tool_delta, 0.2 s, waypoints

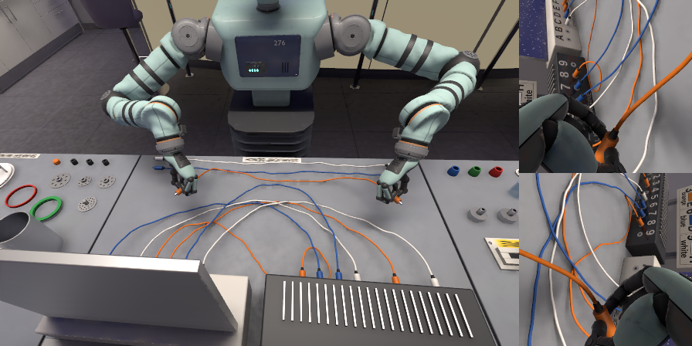R -237 530 402, -38 88 -28, 78 14 -61, 3, tips 15 28 90, 15 49 92, 6 38 53. L 298 531 355, 31 88 -35, 88 -12 47, 3, tips 15 -28 90, 16 -49 91, 6 -38 53. Base. Camera 634, -4 75 65, 100 6 0

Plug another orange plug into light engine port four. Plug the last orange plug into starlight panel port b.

R494532501495499488497t501511495i502490494m500499501 L490479505504499511497t501490496i501510495m500500500
